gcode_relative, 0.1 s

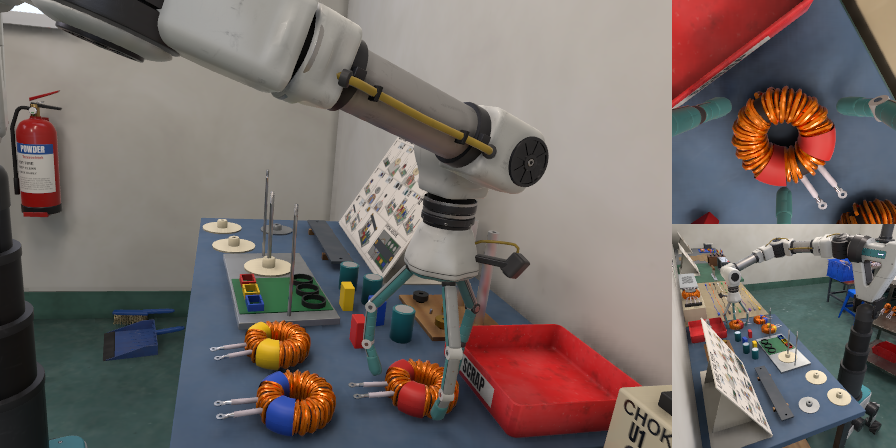R 491 -559 28, -1 0 -100, -99 -13 1, 104, tips 0 -58 199, 50 29 199, -50 29 199. Base. Camera 97 -971 373, 50 82 -27, 86 -50 9

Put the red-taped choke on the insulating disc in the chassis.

G91 G1 X0.6 Y-0.1 Z-1.0 A0.0 B0.0 C0.0 S104.4
